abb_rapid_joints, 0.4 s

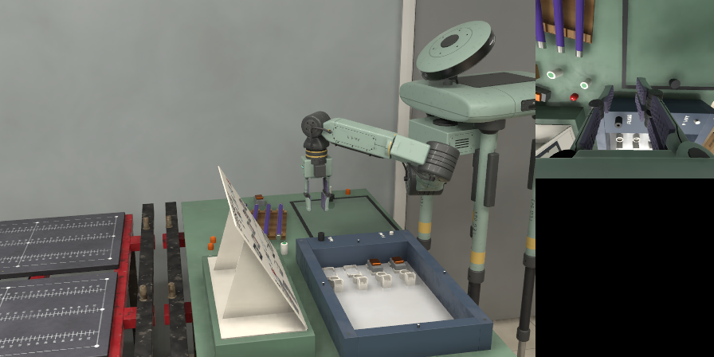R joints -64 114 69 112 60 99 49, 624 8 957, 0 1 -100, -97 24 0, 36. Torso joints 555. Base. Camera 1518 1678 1675, -38 -87 -32, -91 41 -2
MoveAbsJ [-64.2,114.0,69.0,112.3,59.9,99.1,48.8], vmax, fine, tool0;
g_MoveTo 36.3;
Set_torso [554.8];
Set_base [0.0,0.0,0.0];

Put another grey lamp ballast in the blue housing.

MoveAbsJ [-44.5,114.7,72.4,106.3,61.2,98.6,34.5], vmax, fine, tool0;
g_MoveTo 44.7;
Set_base [-0.1,0.1,0.0];
